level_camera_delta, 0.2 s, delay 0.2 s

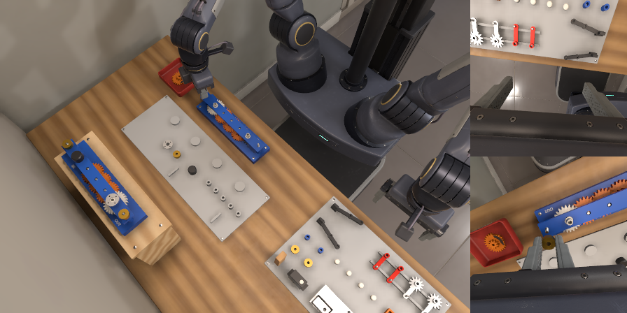R -134 897 603, 0 100 0, 42 0 -91, 20. L 323 821 215, 0 100 0, -70 0 71, 110. Base. Camera 990, -4 91 41, 100 4 0

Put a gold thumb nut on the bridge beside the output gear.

R508506506500496500497 L500500500500500500500 B500500500
